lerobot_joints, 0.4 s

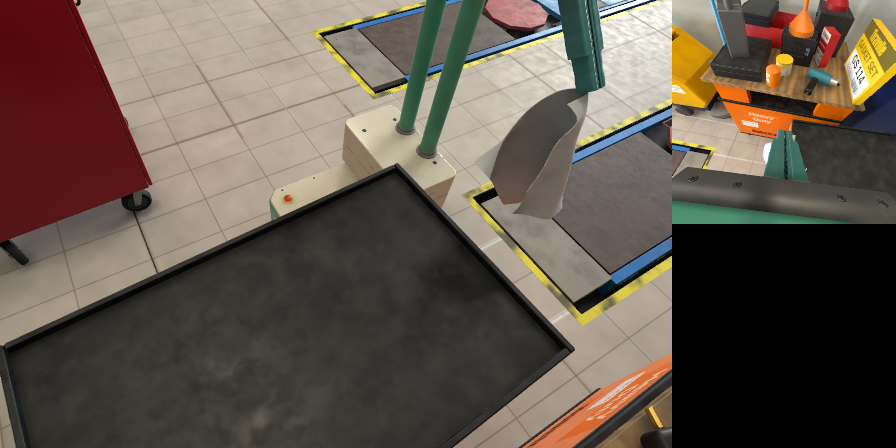R joints -44 108 -72 111 75 -82 66, -19 661 1259, -3 67 -74, 100 5 0, 2. Camera 506 898 1583, -33 -48 -81, -87 50 6
{"j1.pos": -43.5, "j2.pos": 107.5, "j3.pos": -72.1, "j4.pos": 111.1, "j5.pos": 74.9, "j6.pos": -81.9, "j7.pos": 65.9, "grip.pos": 1}

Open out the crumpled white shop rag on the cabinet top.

{"j1.pos": -43.7, "j2.pos": 107.6, "j3.pos": -72.1, "j4.pos": 111.0, "j5.pos": 74.9, "j6.pos": -81.9, "j7.pos": 66.0, "grip.pos": 2}
